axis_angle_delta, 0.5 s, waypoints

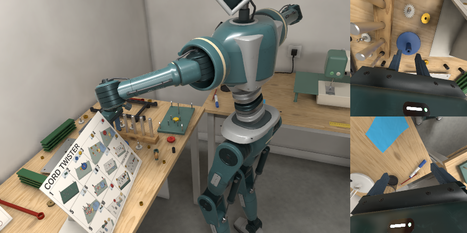R 274 -332 150, 0 0 -100, 0 100 0, 110. L 452 364 99, 0 0 -100, -36 93 0, 36. Base. Camera -526 931 869, 60 -58 -55, -73 -68 -7

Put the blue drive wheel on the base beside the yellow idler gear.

right position: 0.0 0.0 0.0
left position: 0.2 0.1 -6.5; rotation: 0.13 -0.98 -0.16 0.2
